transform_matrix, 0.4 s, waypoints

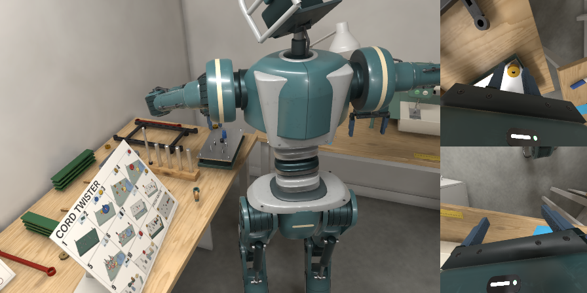R 274 -332 111, 0 0 -100, 0 100 0, 110. L 491 249 65, 0 0 -100, 44 -90 0, 36. Base. Camera -903 210 869, 84 2 -55, -3 -100 -7
right matrix: -1.000 0.001 0.001 0.274 0.001 1.000 0.001 -0.332 -0.001 0.001 -1.000 0.111; gripper: 0.110
left matrix: 0.898 0.439 -0.002 0.491 0.439 -0.898 -0.001 0.249 -0.002 0.000 -1.000 0.065; gripper: 0.036
base: 0.000 0.000 0.000

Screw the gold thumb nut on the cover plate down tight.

left matrix: 0.583 0.812 -0.002 0.490 0.812 -0.583 -0.002 0.249 -0.003 0.000 -1.000 0.065
base: -0.001 0.000 0.000
